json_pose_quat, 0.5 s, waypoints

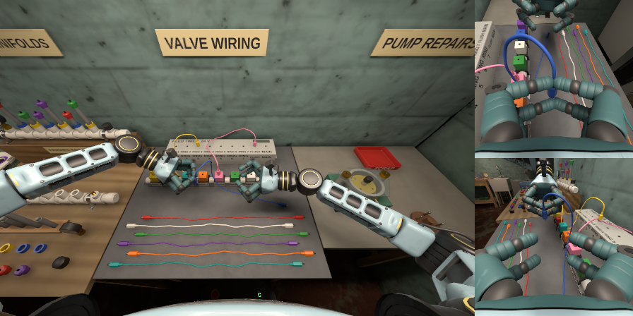R 425 3 153, 19 97 -18, 98 -19 1, 38, tips 19 -27 112, 19 27 112, -19 27 111, -19 -27 112. L 422 137 139, -14 -81 -56, -99 15 4, 0, tips 19 6 106, 19 -8 107, -19 -4 108, -19 5 110. Base. Head 0 49. Camera 131 0 592, 66 0 -75, 0 -100 0
{"right": {"position": [0.425, 0.003, 0.153], "rotation": [0.405, -0.591, -0.492, -0.495], "gripper": 0.038, "thumb": [0.019, -0.027, 0.112], "index": [0.019, 0.027, 0.112], "middle": [-0.019, 0.027, 0.111], "ring": [-0.019, -0.027, 0.112]}, "left": {"position": [0.422, 0.137, 0.139], "rotation": [0.365, 0.584, -0.664, 0.292], "gripper": 0.000, "thumb": [0.019, 0.006, 0.106], "index": [0.019, -0.008, 0.107], "middle": [-0.019, -0.004, 0.108], "ring": [-0.019, 0.005, 0.110]}, "base": [0.000, 0.000, 0.000], "head": [-0.001, 0.850]}

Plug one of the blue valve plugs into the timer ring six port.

{"right": {"position": [0.428, 0.053, 0.164], "rotation": [0.447, -0.550, -0.444, -0.549], "gripper": 0.039, "middle": [-0.019, 0.028, 0.112], "ring": [-0.019, -0.028, 0.112]}, "left": {"position": [0.424, 0.112, 0.146], "rotation": [0.408, 0.545, -0.648, 0.340], "thumb": [0.019, -0.004, 0.098], "index": [0.019, 0.009, 0.091], "middle": [-0.019, 0.016, 0.089], "ring": [-0.019, -0.016, 0.087]}}
